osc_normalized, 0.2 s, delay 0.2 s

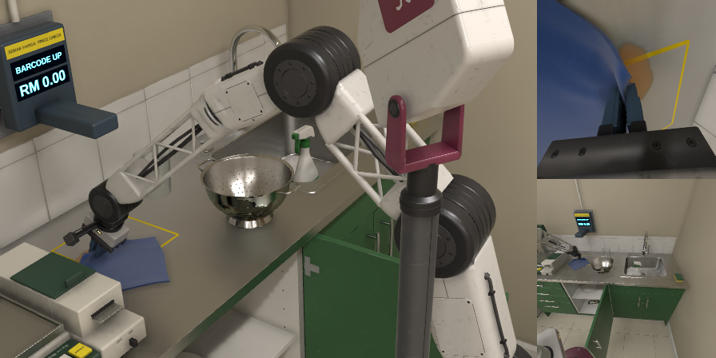R 650 703 945, 32 34 -88, 59 65 47, 6. Camera -933 534 1909, 88 -14 -46, -18 -98 -4

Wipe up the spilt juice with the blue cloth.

[0.088, 0.067, -0.020, 0.000, 0.000, 0.000, 0.86]
